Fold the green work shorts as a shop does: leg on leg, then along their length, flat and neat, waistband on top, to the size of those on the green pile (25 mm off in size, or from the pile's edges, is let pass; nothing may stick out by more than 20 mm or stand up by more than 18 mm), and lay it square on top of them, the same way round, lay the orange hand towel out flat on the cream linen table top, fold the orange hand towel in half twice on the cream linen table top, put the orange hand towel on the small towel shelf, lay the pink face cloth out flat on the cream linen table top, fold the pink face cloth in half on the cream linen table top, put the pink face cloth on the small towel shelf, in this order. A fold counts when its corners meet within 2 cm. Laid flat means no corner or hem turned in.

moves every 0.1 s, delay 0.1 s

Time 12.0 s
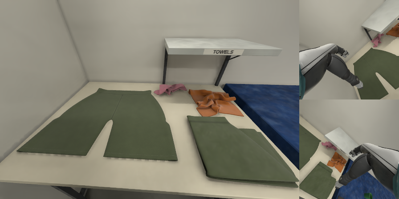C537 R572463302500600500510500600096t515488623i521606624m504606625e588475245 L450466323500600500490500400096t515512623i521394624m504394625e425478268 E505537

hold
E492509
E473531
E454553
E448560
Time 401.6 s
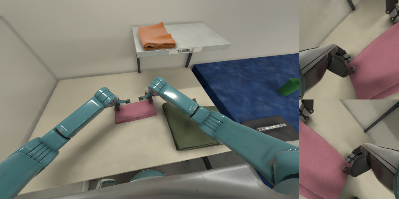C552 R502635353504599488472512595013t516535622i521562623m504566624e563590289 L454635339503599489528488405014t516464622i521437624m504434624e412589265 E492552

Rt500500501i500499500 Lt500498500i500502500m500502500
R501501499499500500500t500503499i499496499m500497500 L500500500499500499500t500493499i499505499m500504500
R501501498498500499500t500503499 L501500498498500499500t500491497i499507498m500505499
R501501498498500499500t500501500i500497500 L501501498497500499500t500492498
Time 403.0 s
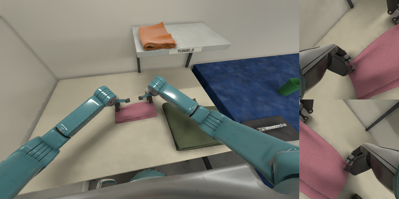C552 R502635352505599484472516595006t516538623i521558625m504561624e563589289 L454635338505599484528483405008t516462623i521440624m504439624e413589265 E492552

Rt500499501 Lt500489496
hold
R501500499t500506498i500495498m500497499 L500501499t500488496i499509497m501505499
R501500498t501512496i500491497m500495499 L501500498t501487496
Rt501514495i499490496m500494498 Lm500505498
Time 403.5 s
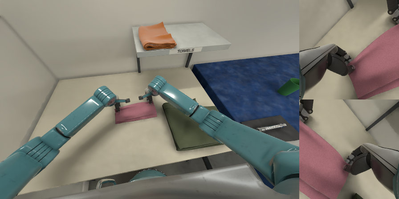C552 R503635351505599484472517594005t516538623i521557625m504560625e563589289 L455635338505599484528483405007t516462623i521440625m504439625e413589265 E492552

L500501499i500510497m500506498
Rt501513495i499490496 Lt501487495
hold
L500500499t500486495
R501497498501500500500 L500497498501500500500
R501493496504500501500 L501494496504500501500m500506498
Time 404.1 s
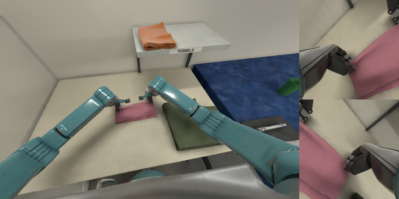C552 R503635351505599484472517594002t516540623i521556624m504558624e563589289 L455635337505599484528483405006t517462623i521440625m504440625e413589265 E492552

R501489493506501502500 L502489494506500502500i499510497
R502485491508501502500 L502485492508501502500
R502482490508500502500 L503482490508501502500
R503481488507500502500e515503494 L503481488507500502500t500485494i499511496
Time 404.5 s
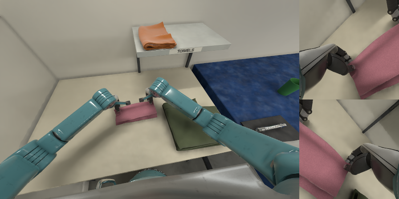C552 R503630349503600492473508596002t516540623i521556624m504558624e567591286 L455630335503600492527492404006t517462623i521440625m504441625e410590262 E492552

R504480488507501502500e515502495 L504480489507500502500
R505481488507501502500 L504480489507501502500e494497498
R504480490506500502500 L504480491507501502500
R504479492506500502500m500496498 L504479494506502502500
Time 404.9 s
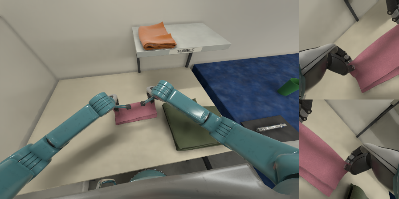C552 R505622344499600503473497596002t516540623i521556624m504558624e573593284 L457622330500600503527503404006t517461623i521440625m504440625e407590260 E492552

R505479493506501502500 L504479495506504502500
R505479493506502502500 L504478496506505502500
R505479494506501501500 L504478497506505502500
R505479496506501501500 L504479498506505501500
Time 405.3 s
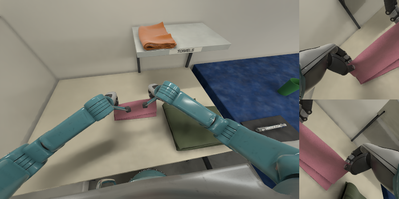C552 R506613341496599513475487596001t516540622i521556624m504558624e577593282 L458613328497599513522513403006t517461623i520440625m504440625e405589260 E492552

R505479497506501501500 L505480498506504501500t500486495
R505481497505501501500 L504481499505504501500
R504485498504501501500 L504485499504503501500
R503490500503501501500 L503490500503502501500
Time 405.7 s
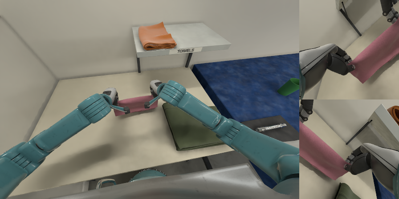C552 R508604340495598521476478595001t516540622i521557624m504558624e579593282 L460604328497598521515521404005t517461623i520440625m504440625e404587261 E492552

R501495500 L502495500
R500498500 L500498500500501500500
hold
R500500500 L500500500
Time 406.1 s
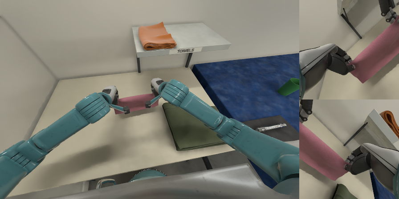C552 R509601340494597524477476594001t515540622i521557624m504558624e579592282 L461601328497597524513524404005t518461623i520440625m504440625e404587261 E492552

hold
hold
hold
hold
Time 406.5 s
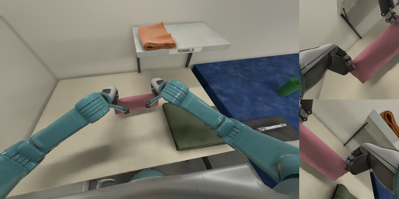C552 R509601340494597524477476594001t515540622i521557624m504558624e579592282 L461601328497597524513524404005t518461623i520440625m504440625e404587261 E492552

hold
hold
hold
hold
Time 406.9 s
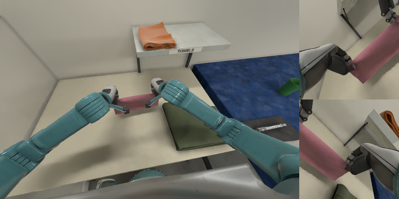C552 R509601340494597524477476594001t515540622i521557624m504558624e579592282 L461601328497597524513524404005t518461623i520440625m504440625e404587261 E492552

hold
hold
hold
hold
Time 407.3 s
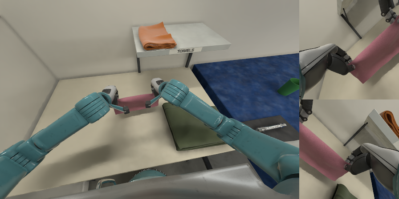C552 R509601340494597524477476594001t515540622i521557624m504558624e579592282 L461601328497597524513524404005t518461623i520440625m504440625e404587261 E492552

hold
R502496500501500500500 L502496501502501500500e498497503
R505492500502500500500 L505492501503502500500
R509487501503500501500 L508487501503503500500
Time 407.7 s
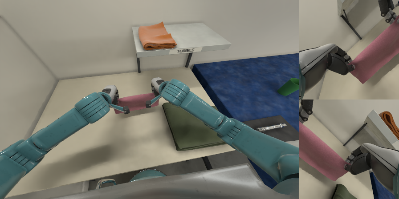C552 R510600340494597525477475594001t515541622i521557624m504558624e580592282 L461600328497597525512525404005t518461623i520440625m504440625e404586262 E492552

R511483501504500501500 L510483502503504500500
R513480501504500501500e513492503 L512480503504504501500
R514478501505500501500 L514478504505505501500
R515477501505500501500 L514477504506505500500
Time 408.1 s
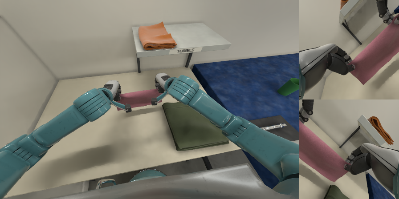C552 R515592340493595530478469592001t515541622i521557624m504558624e584590283 L466593329498595530506530405005t518461623i520440625m504440625e406585265 E492552

R515478501505500501500 L514477503506505500500
R515478502504500501500 L514477503505505500500
R515478502504500501500 L514478504504506500500
R516478502504500501500 L514478505504505500500
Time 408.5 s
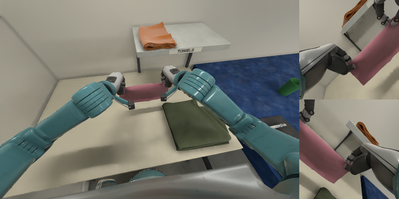C552 R521583341491593536478463590001t515541622i521557625m504558624e589587283 L472583331501593538499538407005t518460623i520440625m504441625e409582270 E492552

R515478502503500501500 L514478505504505500500m500506498e507489514
R514479502503500501500 L513480504503505500500
R512482502503500501500 L511482504503504500500
R509486501 L509485503502503499500
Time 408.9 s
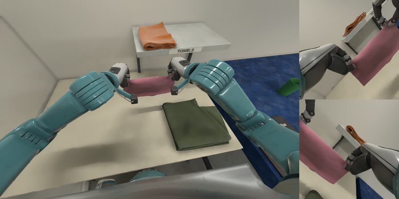C552 R527573342490591541478458588001t516541622i521557625m504558624e594584284 L478574333503591542492542410005t519460623i520440625m504441625e412578276 E492552

R507490501501500500500 L507490502502502499500t498486495i500512496m501506497
R504494500 L504495501
R501498500
R500500500
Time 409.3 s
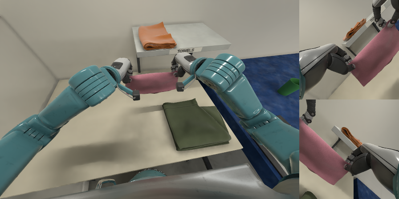C552 R530570342490590542478456587001t516541622i521557625m504558624e596582285 L481570334505590544490544411004t519460623i521439626m504441625e415576278 E492552

hold
hold
R500498500 L500498500
R500492500e496496497 L500492500e508501495
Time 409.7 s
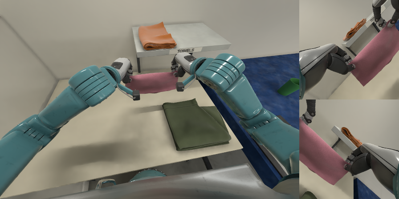C552 R530570342490590542478457587001t516541622i521557625m504558624e596582285 L481570334505590544490544411004t519460623i521439626m504441625e415576278 E492552

R500484499501500500500e493492494 L500484499e513499490
R500477498e491487494 L500477498e515494489
R500473499e489484497 L500473499e516490492
R500475501e491482497 L500474501500500501500e514487493
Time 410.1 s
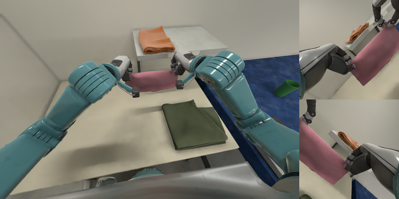C552 R529568344490590543478456587001t516541622i521557625m504558624e593585286 L480568336505590544490544411004t519460623i521439626m504441625e419582278 E492552

R500479501e494482495 L500479501e509486492
R500479500e495482495 L500479500e507485492
R500479500e495482495 L500479500e508485492
R500480500e495482495 L500480500e508485492
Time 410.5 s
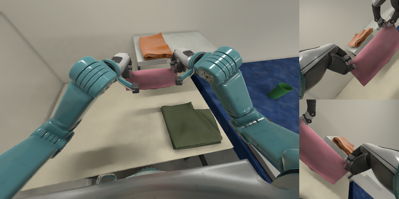C552 R529568347490590543478456587001t515541622i521557625m504558624e590586287 L480568339505590544490544411004t519460623i521439626m504441625e423585277 E492552

R500481500e495483495 L500481500e508486492
R500481500e494484495 L500481500e510487492
R500484501e494486493 L500484500e511489489
R500491501e494492491 L500491501e511495488
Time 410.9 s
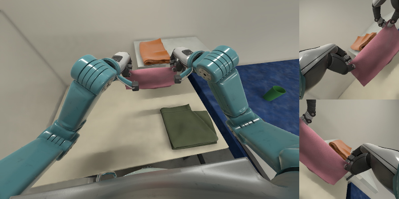C552 R529568349490590543478456587001t515541622i521557625m504558624e587588287 L480568341505590544490544411004t519460623i521439626m504441625e427588276 E492552

R500498500 Le508500492
L500501500
hold
hold
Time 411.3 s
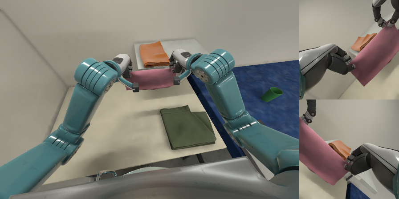C552 R529571350490590543478456587001t515541622i521557625m504558624e586589285 L480571342505590544490544411004t519460623i521439626m504441625e430590273 E492552

hold
hold
hold
hold
